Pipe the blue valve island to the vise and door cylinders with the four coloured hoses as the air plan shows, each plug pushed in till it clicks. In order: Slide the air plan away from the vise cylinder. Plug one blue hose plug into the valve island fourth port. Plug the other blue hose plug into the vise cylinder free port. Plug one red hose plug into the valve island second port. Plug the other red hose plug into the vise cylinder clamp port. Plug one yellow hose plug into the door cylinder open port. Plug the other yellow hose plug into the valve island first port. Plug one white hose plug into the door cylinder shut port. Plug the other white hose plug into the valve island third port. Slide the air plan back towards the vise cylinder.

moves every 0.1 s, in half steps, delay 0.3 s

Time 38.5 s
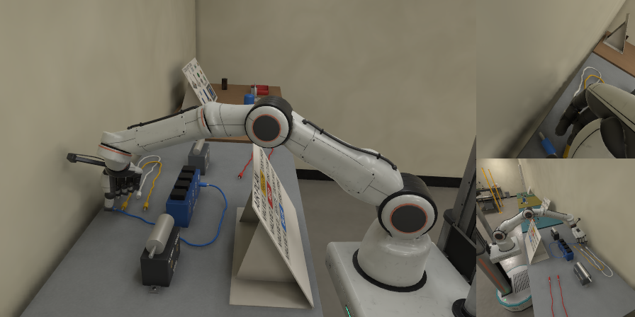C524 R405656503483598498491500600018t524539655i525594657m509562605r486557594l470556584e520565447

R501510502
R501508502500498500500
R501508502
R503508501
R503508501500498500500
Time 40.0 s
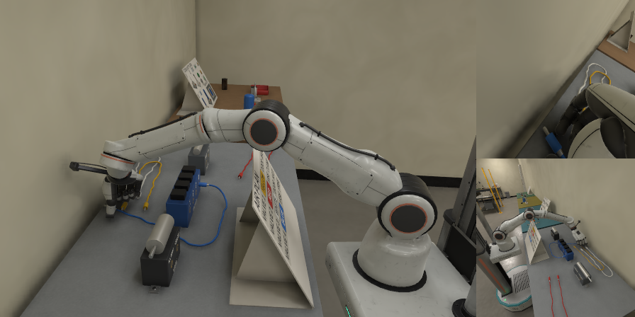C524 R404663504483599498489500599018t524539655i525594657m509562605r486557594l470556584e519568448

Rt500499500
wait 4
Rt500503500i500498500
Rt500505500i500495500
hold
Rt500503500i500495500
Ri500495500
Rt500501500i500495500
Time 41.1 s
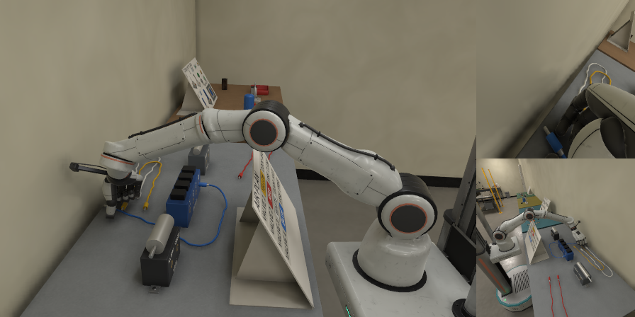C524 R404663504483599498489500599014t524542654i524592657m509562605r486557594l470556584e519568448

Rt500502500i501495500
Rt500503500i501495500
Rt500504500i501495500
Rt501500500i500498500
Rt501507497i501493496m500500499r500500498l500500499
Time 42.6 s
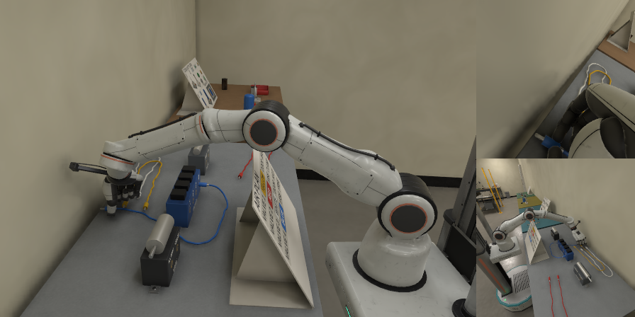C524 R404663504483599498489500599000t524551653i526579655m509562596r486557585l470557577e519568448

R539432479498504501500m500501497r499502498l500501498
R555432463495506498500
R564432455495506498500m500502499r500502498l500501499
R572432452495506498500
R575438449495508498500
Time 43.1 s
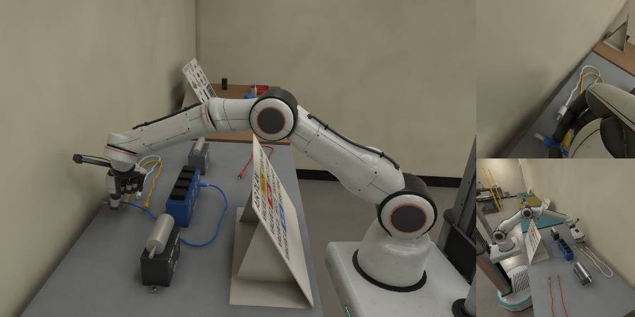C524 R411653500482598497491501600000t524551653i526579656m509562590r486559581l469559573e526555445

R576444447494508496500
R581450447494506496500
R586456445492506496500
R590462444493506498500
R590468444495506498500
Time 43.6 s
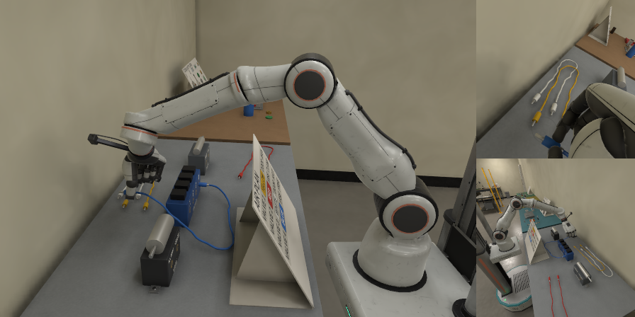C524 R428638488482598495497505600000t524551653i526579656m509564589r486560579l469560572e540538440

R591474445495506498500
R594478449495506498500
R598490453494506496500
R597504458496506495500
R590526456496506495500
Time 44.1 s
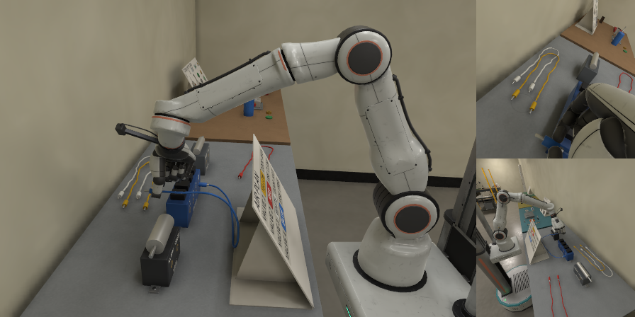C524 R454628471481598491503509600000t524551653i526579656m509564589r486560579l469560572e567522432

R580544451
R564560442
R544568435497500497500
R518566438496498499500
R500562442496496499500
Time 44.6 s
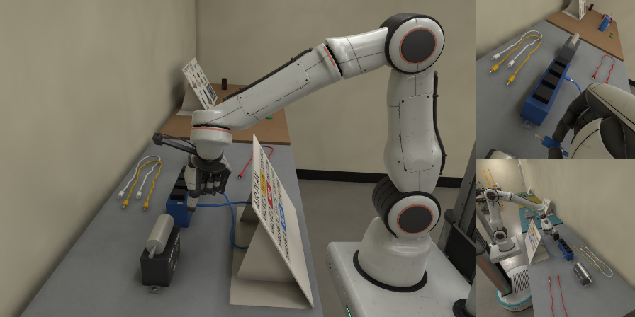C524 R476633459481598490507512599000t524551653i526579656m509564589r486560579l469560572e581519430

R494554462496496499500
R496546484
R499528496
hold
R503498501
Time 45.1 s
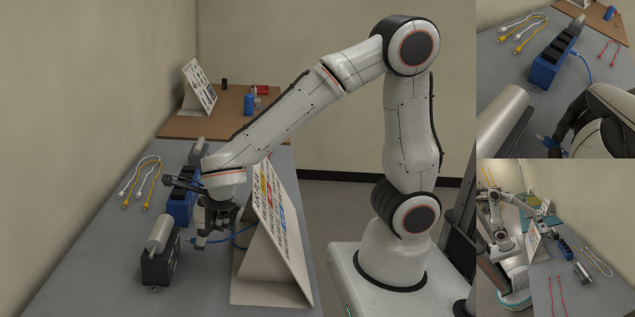C524 R480650444482598488506513599000t524551653i526579656m509564589r486560579l469560572e576520427

R503498501
hold
hold
hold
R499500503
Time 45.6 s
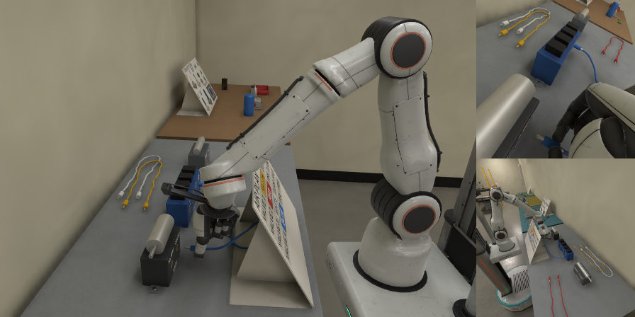C524 R480654443482598487505514599000t524551653i526579656m509564589r486560579l469560572e573520426

Rt505521489r499501500
hold
R502498499501500502500
hold
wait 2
R495502504t504520490i504482489
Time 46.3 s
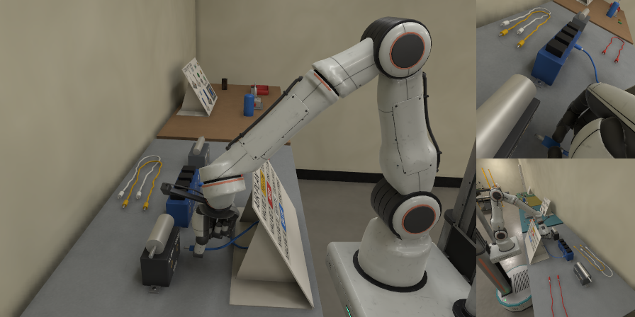C524 R480654443482597487505514599000t525551653i526579656m509564589r485561580l469560572e573521426

R489506504t504516492i503485491
R487508505t504514493i503487492
R489506504t503512494i502488494
R492502503t503511495i502489495
Ri502490495
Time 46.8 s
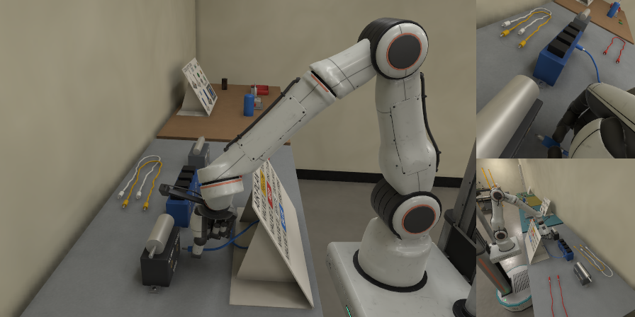C524 R478655444482597487505514599000t525551653i526579656m509564589r485561580l469560572e570521426

R503498501t502510495
Ri501491495
Rt502509496i501491495
hold
hold
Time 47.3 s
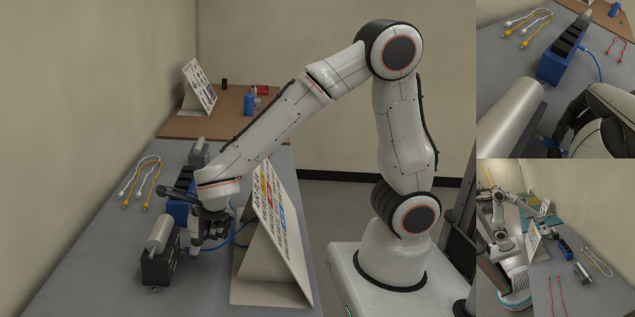C524 R477655444481597487505514599000t525551654i527579656m509564589r485561580l469560572e569522426

hold
R500496500i501492496
R498496501
R494496502
R494498502
R494498502
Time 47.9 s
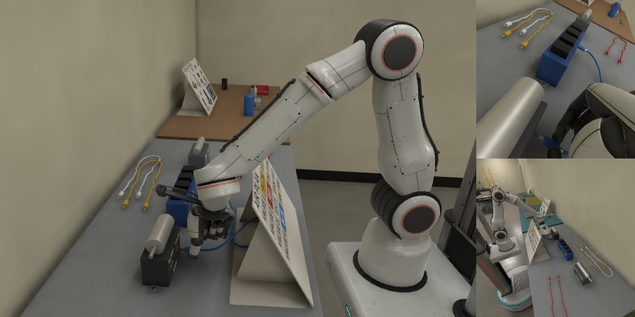C524 R477655444481597487505514599000t525551654i526579656m509564589r485561580l469560572e569522426

R494498502
hold
hold
hold
R504498501
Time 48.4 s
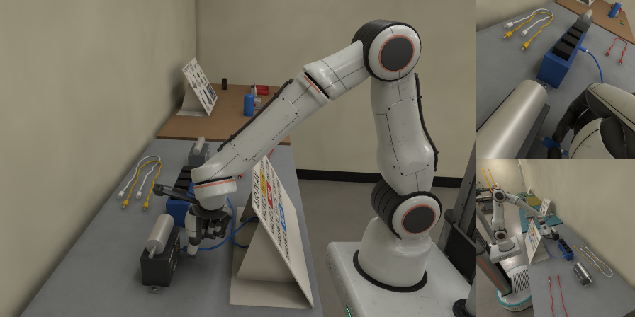C524 R475655445482597487505514599000t525551654i526579656m509564589r485561580l469560572e568522426

R510498498
R510500498
hold
hold
hold
R499500504
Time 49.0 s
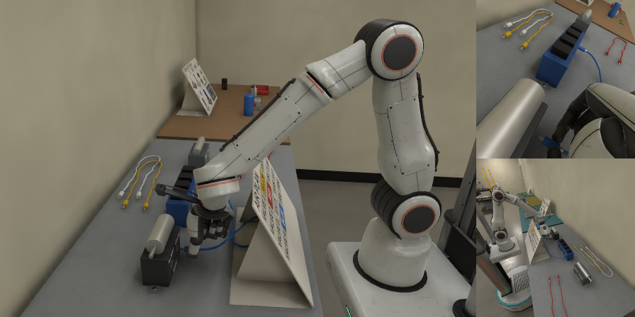C524 R477655444481597487505514599000t525551654i526579656m509564589r485561580l469560572e570522426

R496502506
R493502505
R494500500
hold
R498498501
hold
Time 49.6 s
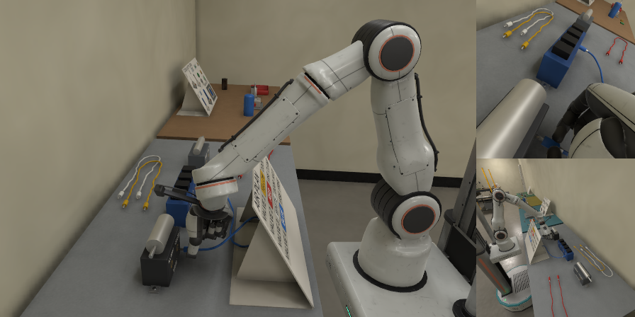C524 R476656445482597487505514599000t525551654i526579656m509564589r485561580l469560572e568522426

R498498501
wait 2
R504498501
R511498500
R511498500
hold
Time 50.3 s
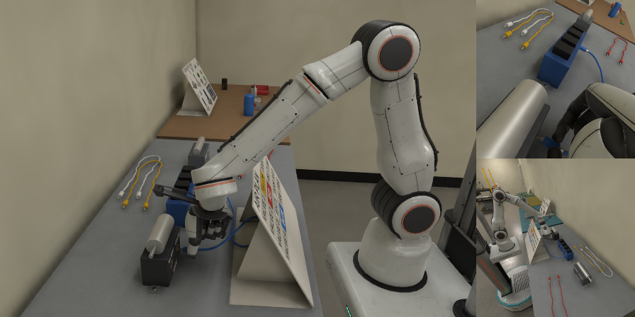C524 R475656445481597487505514599000t525551654i526579656m509564589r485561580l469560572e568522426

hold
hold
hold
R505490496
R505482492
R504486494
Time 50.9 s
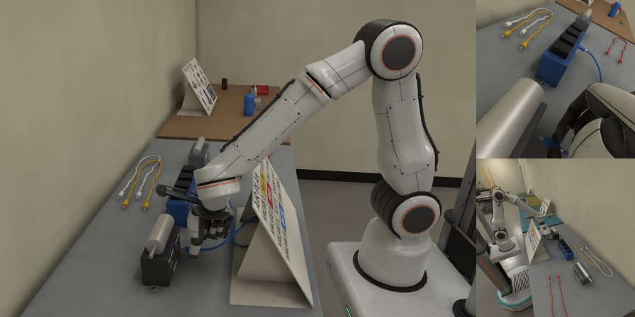C524 R477656445481597487505514599000t525551654i526579656m509564589r485561580l469560572e569522426

hold
hold
R498498501
R494498502
R492498503
R492498503
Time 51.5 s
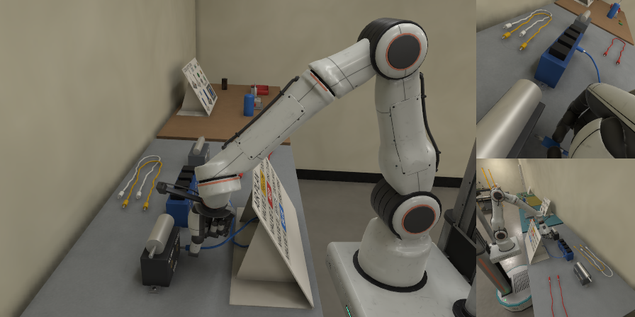C524 R477653444481597487505514599000t525551654i526579656m509564589r485561580l469560572e571521426

R494500500
R496502501
R498500501
hold
hold
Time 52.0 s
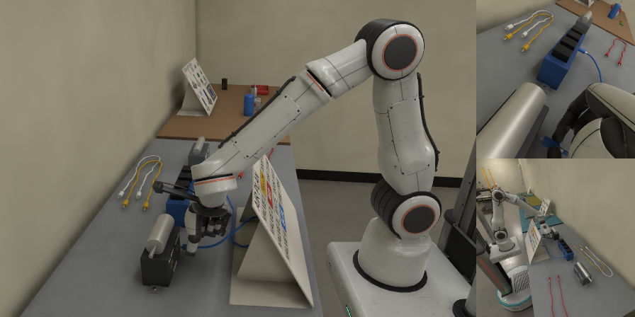C524 R475653444482597487505514599000t525551654i526579656m509564589r485561580l469560572e570522426

hold
R501502502t502515493i503486492m500500501l501499501
R499506504t503521489i504481488
R499506504t503522488i504480487
R499504504t504524488i504478487m500500499
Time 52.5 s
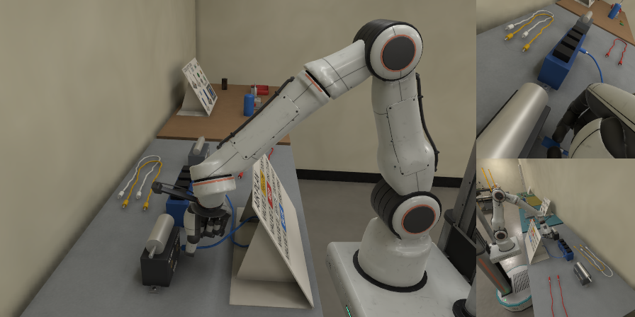C524 R475653444481597487505514599000t525551654i526579656m509564589r485561580l469560572e569522426

R495504504
R492502501
R492500501
hold
hold
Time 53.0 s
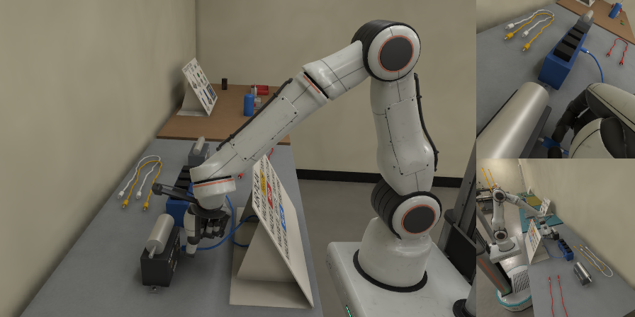C524 R474655445481597487505514599000t524551654i527579656m509564589r485561580l469559573e568522426

hold
hold
hold
hold
hold
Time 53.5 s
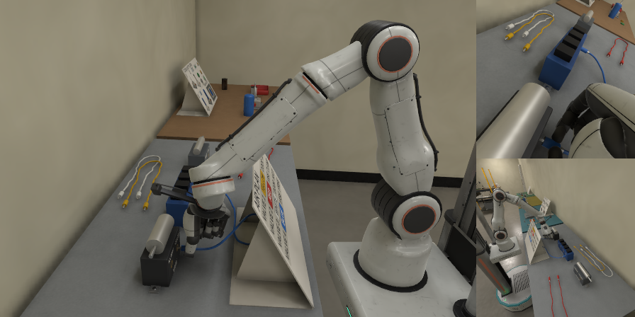C524 R474655445481597487505514599000t524551654i526579657m509564589r485561580l469559573e568522426

hold
hold
hold
hold
hold
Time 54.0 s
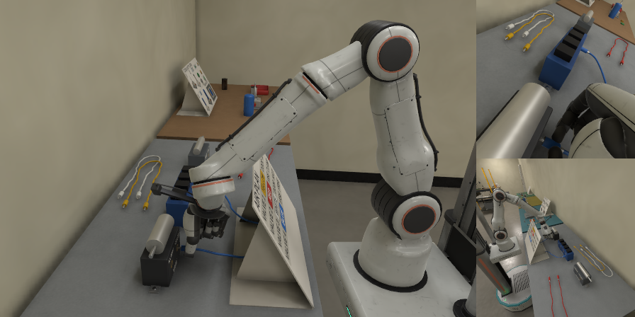C524 R474655445481597487505514599000t524551654i526579657m509564589r485561580l469559573e568522426

R497498499
hold
R496498499
R492498501
hold
hold
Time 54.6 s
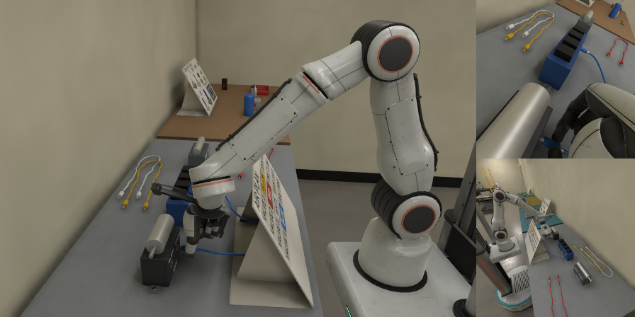C524 R474655445481597487505514599000t524551654i526579657m509564589r485561580l469559573e568522426

hold
hold
R494498496
R489498493
R483496495
R480494497
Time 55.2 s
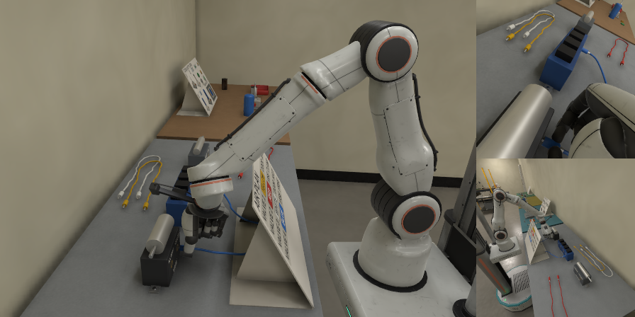C524 R473654445481597487505514599000t524551654i526579657m509564589r485561580l469559573e567522426

R480498497
R480504497t505523488i505477485l500501500
R482500498
R489498498
hold
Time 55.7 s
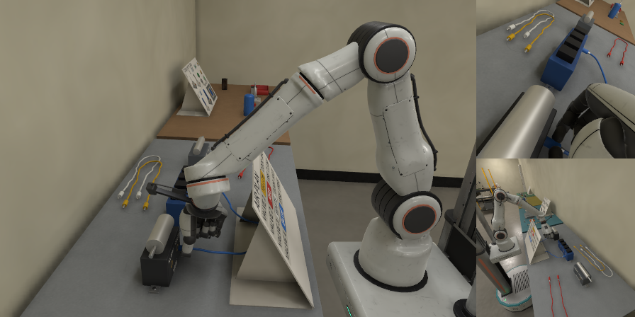C524 R472654444482597488506514599000t523552654i526579657m509564589r485561580l469559573e566523426

hold
R497500499
R505500502
R505500502
Rt503518491i504482489
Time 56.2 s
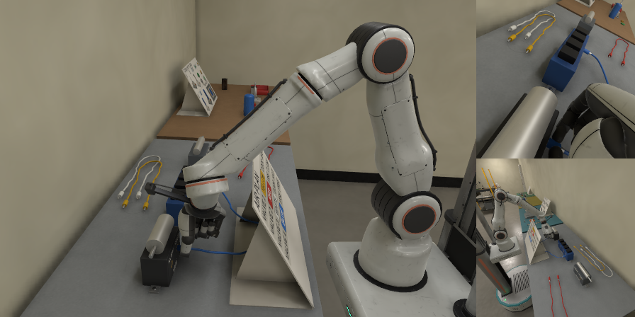C524 R471654444481597487506514599000t523552654i526579657m509564589r485561580l468560572e565523426

Rt500506497i501494497
Rt500499500i500501500
Rt500499500
Rt500498500i500502500
Rt500498500i500502500
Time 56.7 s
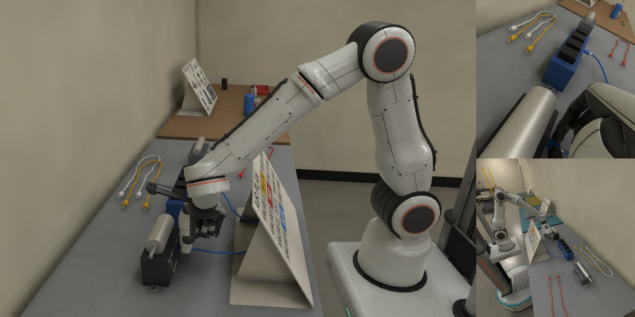C524 R471654445481597487505514599000t524551654i526579657m509564589r485561580l468560572e566523426

Rt500494500i499507500m500499503r500499502l500499502
Rt500489501i498512500m500499508r500500505l501497506
Rt500491501i499509500m500497510r501497508l501498504
Rt500498500m500499510r500499504l501498507
Rm499500508r501496506l500500504
R501484504i500499500r500498505l500501504
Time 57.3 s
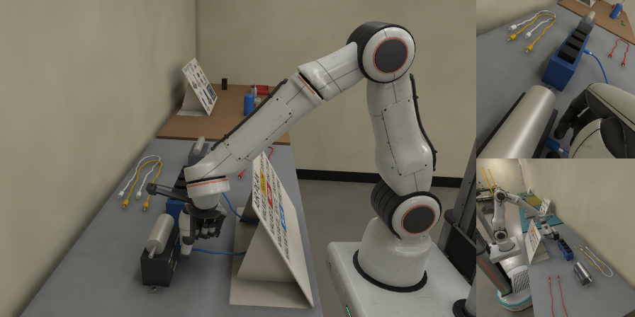C524 R472655445481597487505514599014t524541655i525590657m509563595r485560584l469558576e566523426

R502458506497498499500m500500503l501500502
R507444519497494497500r500500503
R512448538495488493500r500501502l501499501
R513456553493484492500l500499501
R512460562490482491500l500499501
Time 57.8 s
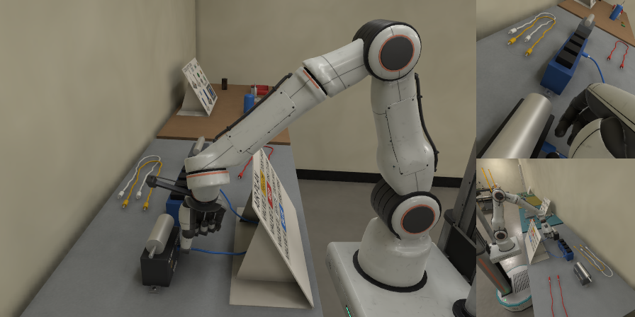C524 R472647446483597486503515599014t524542654i525592657m509561605r486556592l469557583e571521427

R513468565492480490500l501499501
R515474569493480492500
R516480573493480494500l501500501
R515482575496480495500
R515486575496480495500
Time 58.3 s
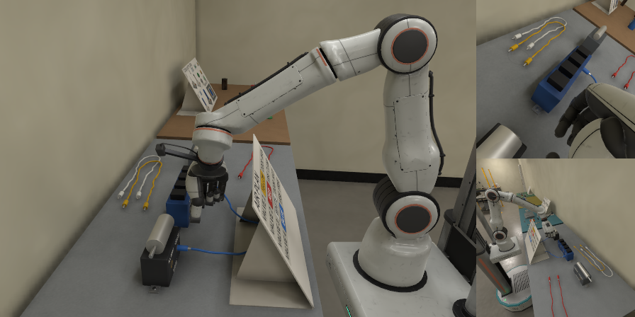C524 R476638462494597475488524596014t524542654i525591657m509561605r486557594l470556584e579519432

R514490578496480495500
R513494576496480495500
R515494575497480497500
R517496577497480499500
R517496577498480501500
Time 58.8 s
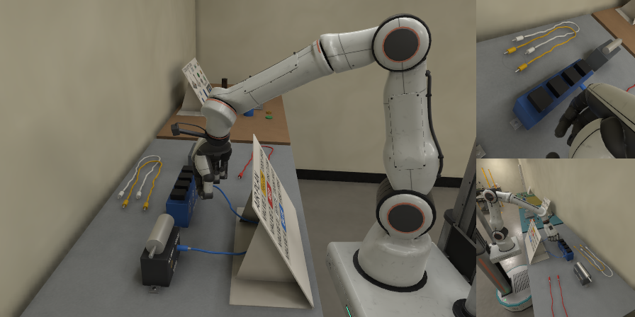C524 R480635480503595470472530591014t524542654i525591657m509561605r486557594l470556585e579519436

R519498576498480501500
R519496576498480501500
R521500573499480503500
R521500575499478504500
R523500575499478504500
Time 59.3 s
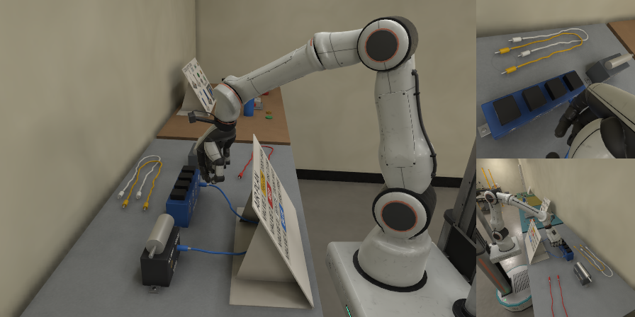C524 R485634501510594467455534583014t524542654i525591657m509561605r486557594l470556585e576521443

R525498574499480504500
R524500572500480506500
R524502572501480508500
R526504571501480508500
R527504569503480509500
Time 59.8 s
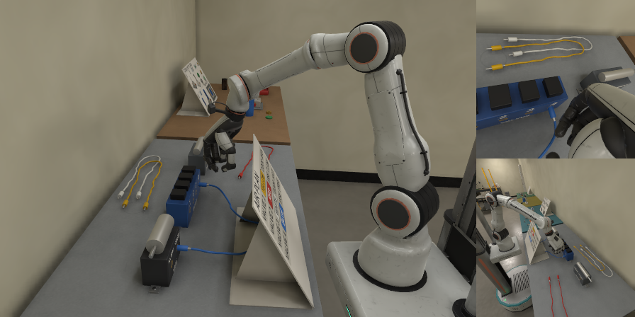C524 R492634524514594468436533569014t524542654i525591657m509561605r486557594l470556585e573524455

R527506569503480509500
R529508568502480510500
R529512566502480512500
R530514566505478513500
R532518563505478513500
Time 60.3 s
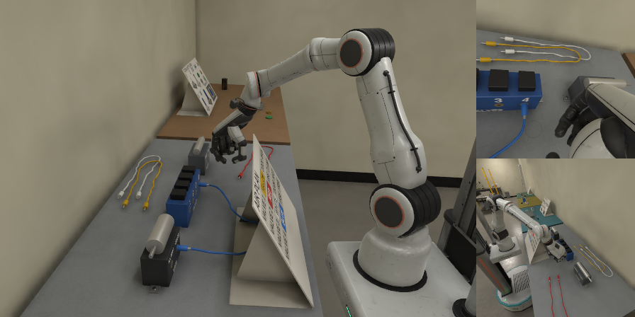C524 R499636544512595472421526555014t524542654i525591657m509561605r486557594l470556585e572529467

R531524561506480515500
R530532559506478515500
R529538555506478517500
R526544548506480517500
R523544540506482515500
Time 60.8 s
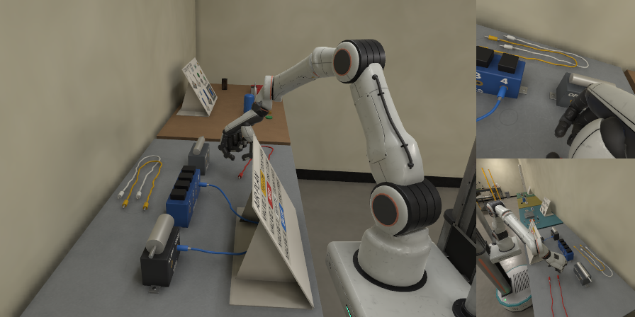C524 R506641560506597477409514539014t524542654i525591657m509561605r486557594l470556585e574535478

R515544531504488511500
R501544515503494508500
R496534501
R497514499
R500500500
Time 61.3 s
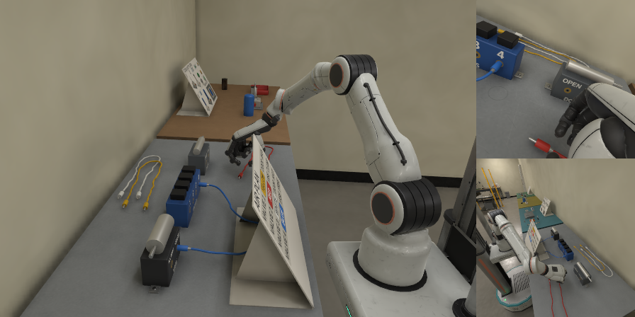C524 R511653572497598482403501524014t524542654i525591657m509561605r486557594l470556585e576546491

hold
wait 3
R501496496
hold
hold
hold
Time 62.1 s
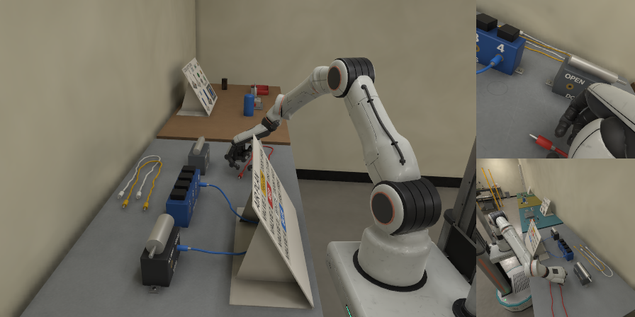C524 R510657572496598482403500524014t524542654i525591657m509561605r486557594l470556585e575548493

hold
R499502496
R496506495
R494510496
R495510498
R497508497
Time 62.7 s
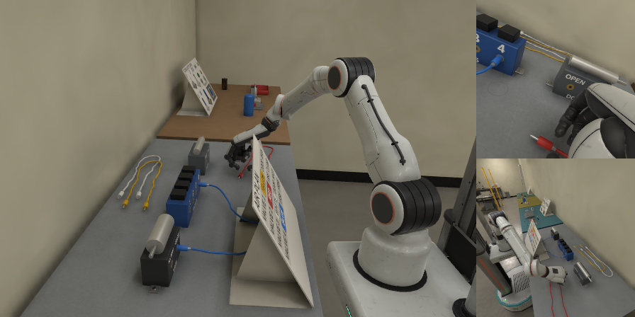C524 R509657572496598482403500524014t524542654i525591657m509561605r486557594l470556585e575548493

R497508497
R497508497
R497510497
R497510499
R499508498
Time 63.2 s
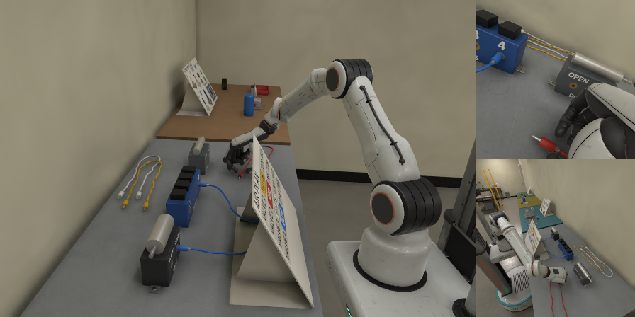C524 R508660571496598482403500524014t524542654i525591657m509561605r486557594l470556585e574549494

R499504498
R501502497
R501504497
R501504497
R499504498
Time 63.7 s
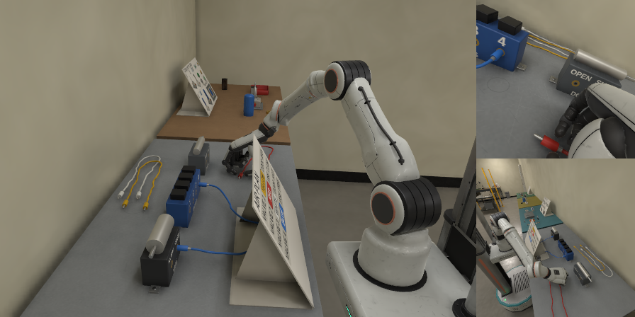C524 R507662571496598482403500524014t524542654i525591657m509561605r486557594l470556585e574550494

R501506497
R501498497
Rt501500501
Ri500501500
hold
hold
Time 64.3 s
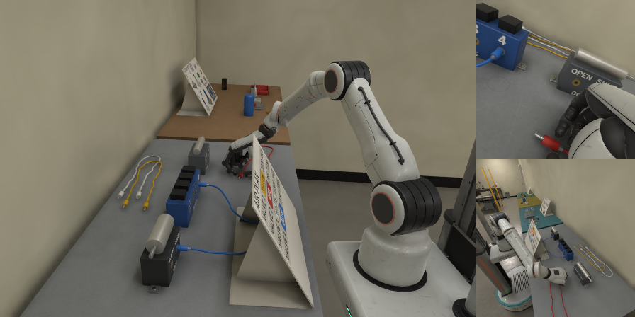C524 R507663571496598482403500524013t524542654i525591656m509561605r486557594l470556585e573551495

hold
Rt500504500i500496500
Rt500505500i500495500
hold
R502500499i501495500
Rt500502500i501495500
hold
Rt499503500i500495500
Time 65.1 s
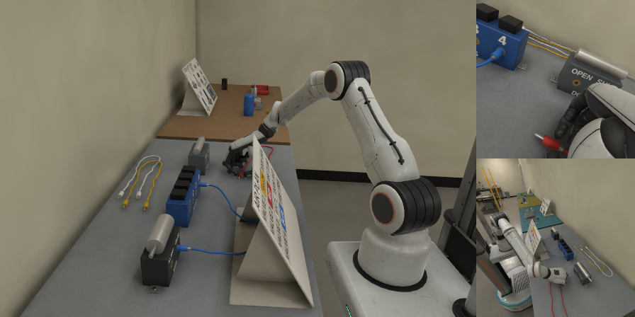C524 R507663571496598482403500524007t525546655i525588656m509561605r486557594l470556585e573551495

Ri500495500
Rt500499500i499500500
Rt500500499i500499499l500500499
Rt501503498i501497498m500500496r500500496l500500497
Rt501506498i501494497l501500496
